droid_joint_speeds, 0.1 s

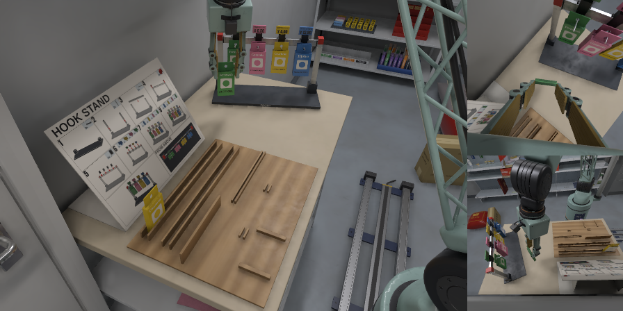R joints 32 29 93 -7 46 29, 731 -482 1047, 13 -19 -97, -84 -54 -1, 57. Torso joints 10. Base. Camera 293 427 1529, 31 -70 -64, -91 -42 1

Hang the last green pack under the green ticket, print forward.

[0.14, 0.26, -0.52, -0.11, 0.32, 0.39, 0.73, 0.000, 0.000, 0.000, 0.00]
